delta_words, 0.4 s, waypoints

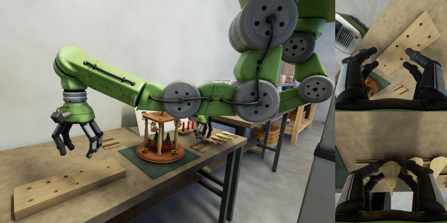R 223 358 934, 0 100 0, 75 0 66, 30, tips 19 -23 146, 18 23 146, -18 24 146, -18 -24 146. L -257 240 472, 1 100 0, -100 0 9, 63, tips 19 39 146, 18 -39 147, -18 -39 147, -18 38 146. Base. Camera 1160, 1 22 97, 100 -5 0

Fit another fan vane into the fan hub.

R left 105 up 95 away 16 tipnear 8 cw 12 tipleft 10 close 15t500505498i500492498m500490497r500510497 L right 0 close 1t500500500i500500500m500500500r500500500 B500500500
